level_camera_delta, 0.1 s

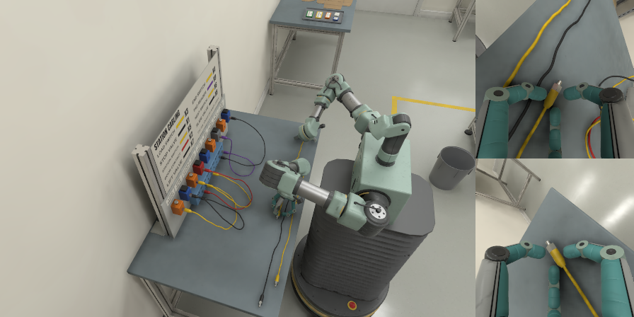R 339 1288 1320, 13 73 67, -14 68 -72, 31, tips 0 -24 133, 21 11 133, -20 10 132. L 139 1288 802, -41 73 -54, -44 -68 -59, 31, tips 0 23 133, 20 -11 132, -21 -11 132. Base. Camera 1299, -3 75 67, 100 3 0

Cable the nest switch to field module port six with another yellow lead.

R501505501500500500501i500501500m500502501 L500504499500500500501t500500500i500499501m500499501 B500500500
